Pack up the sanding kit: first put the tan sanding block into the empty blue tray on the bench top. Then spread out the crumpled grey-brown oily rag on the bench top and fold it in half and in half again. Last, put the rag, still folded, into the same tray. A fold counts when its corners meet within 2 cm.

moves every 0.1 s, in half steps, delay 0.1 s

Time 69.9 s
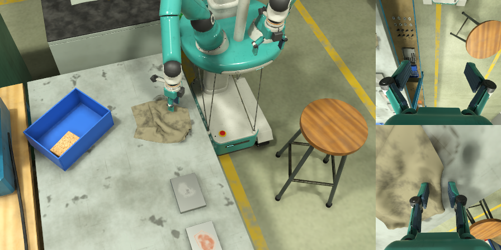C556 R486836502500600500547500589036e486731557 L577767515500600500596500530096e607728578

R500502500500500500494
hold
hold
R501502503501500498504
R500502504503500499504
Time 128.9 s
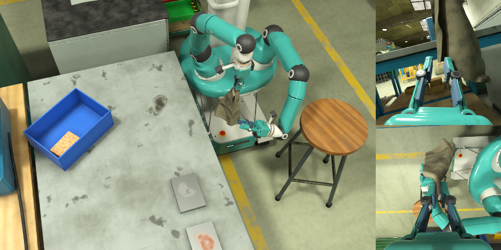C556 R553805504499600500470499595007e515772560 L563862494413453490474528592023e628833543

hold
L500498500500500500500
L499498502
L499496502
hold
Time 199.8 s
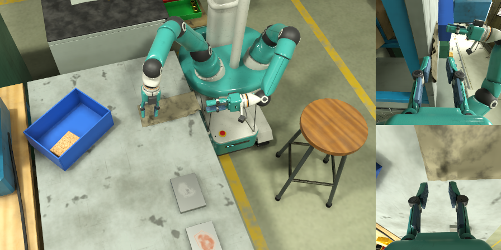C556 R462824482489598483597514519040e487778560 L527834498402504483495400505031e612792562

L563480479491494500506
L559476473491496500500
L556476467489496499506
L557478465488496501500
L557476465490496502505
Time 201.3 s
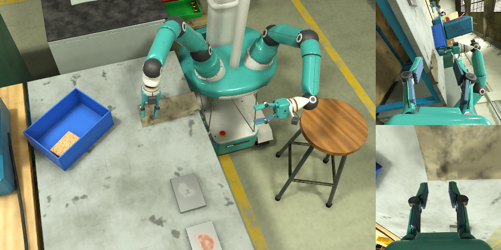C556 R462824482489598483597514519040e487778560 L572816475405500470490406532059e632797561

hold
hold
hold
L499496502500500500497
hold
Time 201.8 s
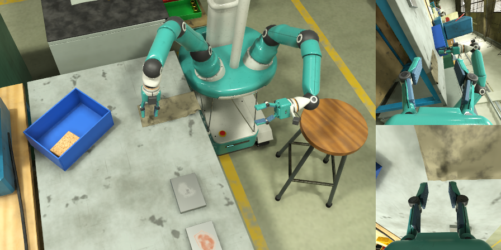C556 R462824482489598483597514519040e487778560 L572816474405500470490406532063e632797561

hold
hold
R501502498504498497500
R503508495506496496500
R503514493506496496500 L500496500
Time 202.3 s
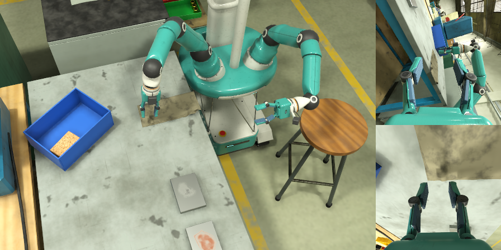C556 R462824482490598484597513520040e487779559 L572816475404500470490406532060e632797561

R503516495508496497500
R500518496509496495500
R499518497507498494500
R500520500505498498500
R499520502503498499500
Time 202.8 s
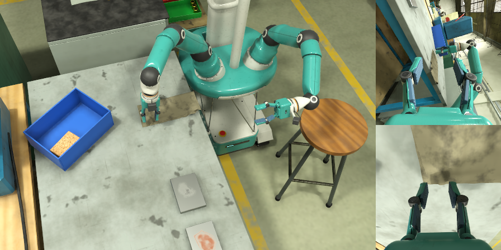C556 R462830480494599491597508524040e486783553 L572816474405501470489406532060e632797561

R499516502
R500508500
R500500500
hold
hold
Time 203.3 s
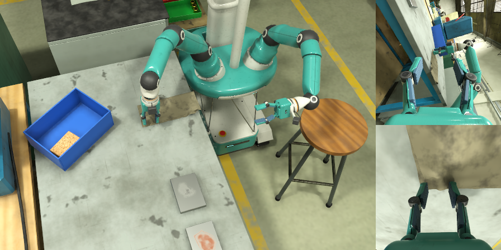C556 R462834480495600493597507525040e486783553 L572816474405500470490406532060e632797561

hold
R496498500
R492500498
R492498498
R492496498
R489496499
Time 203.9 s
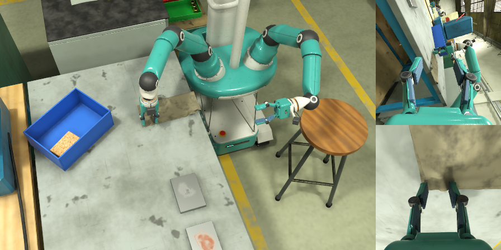C556 R461834480495600493597507525040e485784552 L572816474405501470490406532060e632797561

R487498498
R490498498
R494498499
hold
hold
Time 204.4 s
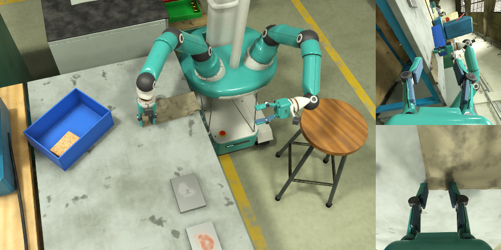C556 R458835479495600493597507525040e485785551 L572816474405500470490406532060e632797561

hold
R498496499
R495494497
R492494498
R494496499
R496496498
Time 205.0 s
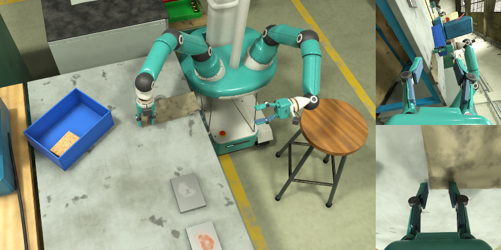C556 R457834478495600493597507525040e484786550 L572816474405500470490406532060e632797561

R498496499
hold
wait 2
R499498502
R499500502
R500502500
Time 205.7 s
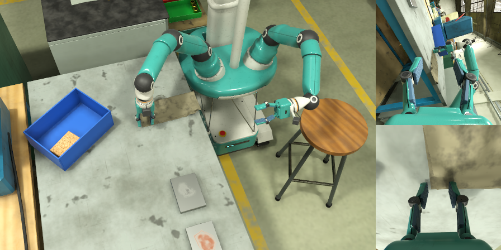C556 R457835478495600493597507525040e484786549 L572816474405500470490406532060e632797561

R500502500
hold
R499502502
hold
hold
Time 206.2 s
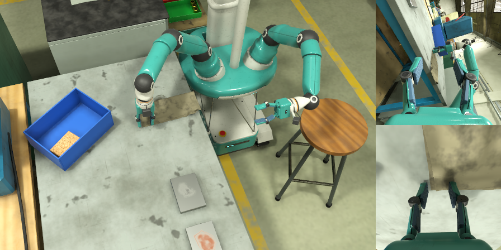C556 R457835478495600492597507525040e484786550 L572816474405500470490406532060e632797561

hold
R500498500 L499492502
R500486500e501486498 L499482502e500484500
R500468500e500466500 L500466500e500468500
R499452502e500456500 L499452502e500456500
R499444502e501458498 L499444502e499454502
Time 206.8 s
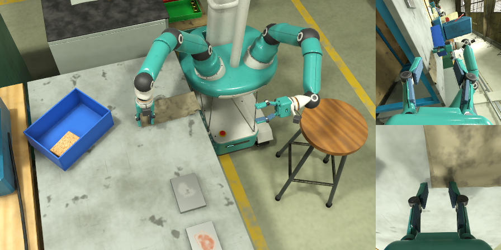C556 R457832478495600493597507525040e484783549 L572812474405500470490406532060e632793561

R499446502e501460498 L499446502e499456502
R500452500e501460498 L500452500e499458502
R500456500e500460500 L500456500e500458500
R499458502e500458500 L499458502e500460500
R499458502e500460500 L499458502e500460500
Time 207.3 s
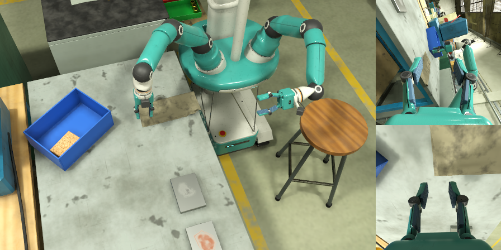C556 R457818478495600493597507525040e484769549 L572798474405501470489406532060e632779561

R499460502e500460500 L501460503e500460500
R500468500e499458502 L500470500e501462498
Re499474502 L500484500
hold
hold
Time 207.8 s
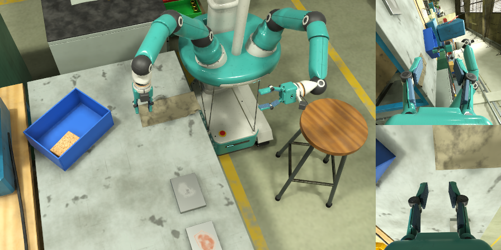C556 R457811478495600493597507525040e484761549 L572791474405500470490406532060e632771561

hold
R501494503
R503496504500500500504
R512496508500500504500 L499496502
R526496515498500508503 L497500501
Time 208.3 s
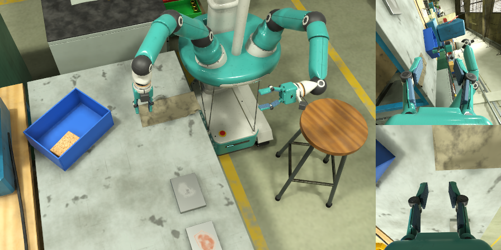C556 R457811478495600493597507525040e484761550 L572791474404501470490406532060e632772561

R540496523498500513500 L497502501499498497500
R548498529499500515500 L495504502500498496500
R558500532499498515500 L495504502
R567502532497498516504 L493506501502500496500
R568502530498498519500 L493508501
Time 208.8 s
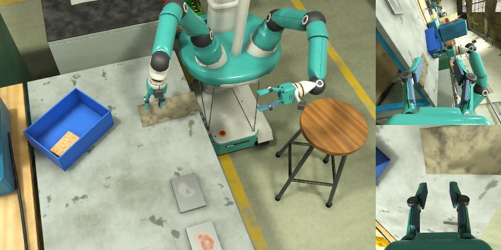C556 R469812484483598492595519525043e489752560 L571793474405502470487406532060e632771561

R565500531499498517506 L493506501502498496500
R564502533499500517500 L494508499
R563504535497500516500 L493506501500500496500
R561508536498500514500 L495506502
R559510535498500513500 L496502503
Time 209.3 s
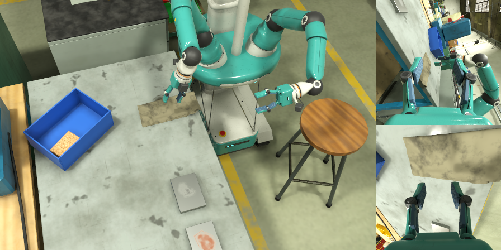C556 R487813493466593488590536525049e493747570 L569796474405506469484406531060e631771561

R562510532499500511500 L497502501501498498500
R566510529499498511503 L497502501
R564510528497498512500 L496502503501500498500
R561508531497500512504 L496502503501500498500
R559508530499500511500 L497502501500500496500
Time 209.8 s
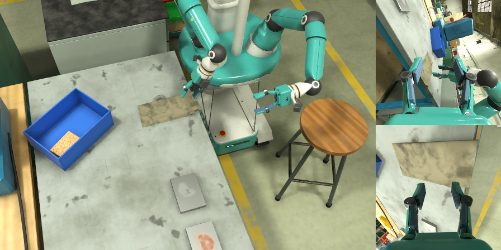C556 R504817502455588485584548525052e497746571 L568798474405508469482406530060e630771561

R559512530498500513500 L496502500
R557520529497500516500 L496504500501498498500
R552530527496500518503 L496508500502498496500
R525544517496500518500 L493512501501498494500
R494554504496498518500 L488518501502498492500
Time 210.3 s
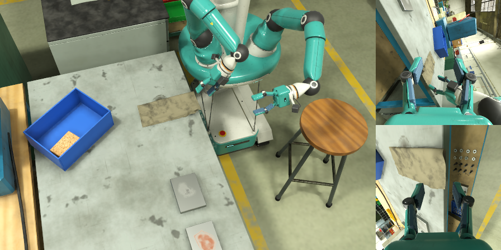C556 R520823510442580482576560523056e507746565 L567800474406511468479407529060e630771561

R476552495498500514500 L488516503
R472542493498500510500 L490512502503500495500
R477530493497500505500 L495508502
R480516495498500504500 L496504503
R490506498
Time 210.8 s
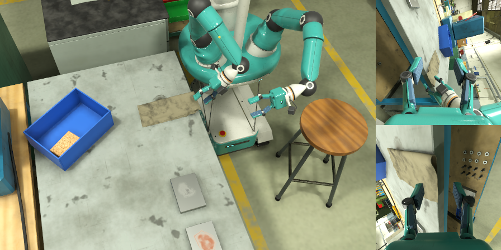C556 R516836509433571480568570521056e512749557 L565804474407516468474407528060e629771561

hold
R499496502
hold
R498496499
R493504497
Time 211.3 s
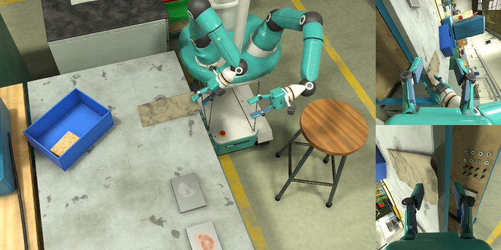C556 R514837509432571479568571521056e512749556 L565805474407516468474407528060e629771560

R485510495
R484512497
R486510498
R492506498
R496504500
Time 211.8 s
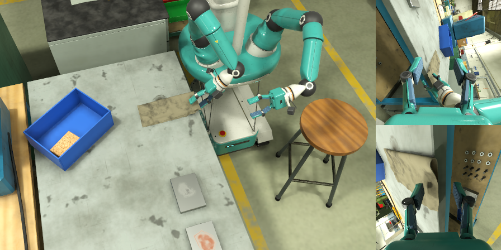C556 R511840507432571479568571521056e511750554 L565805474407516468474407528060e629771560

R497502501
hold
hold
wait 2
R500498500
hold
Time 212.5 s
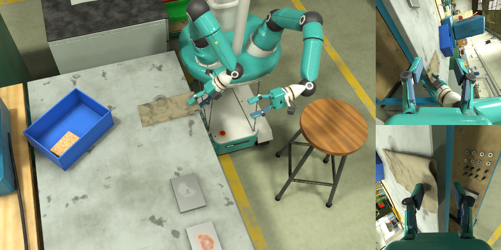C556 R510841507432571479568571521056e511750554 L565805474407516468474407528060e629771560

R502498501
R504498502
R505500503
R507500503
R511498505
